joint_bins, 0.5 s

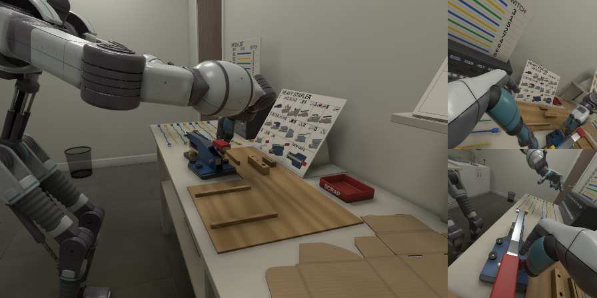R joints 95 47 -81 85 119 -80 -65, 663 -191 92, -27 -2 -96, -20 98 3, 3, tips 21 41 153, 24 74 155, 9 54 93. L joints 95 83 -93 127 20 -8 129, 616 214 224, 15 -88 -44, -98 -17 0, 83, tips 22 14 152, 21 -125 154, 9 -55 93. Torso joints 468. Camera 534 -1143 385, 14 95 -30, 99 -14 0

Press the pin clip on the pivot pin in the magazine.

128 128 128 129 128 128 129 5 128 129 128 128 128 128 128 128 128 128 128 128 128 128 128 128 178 128 128 128 128 128 128 128 128 128 128
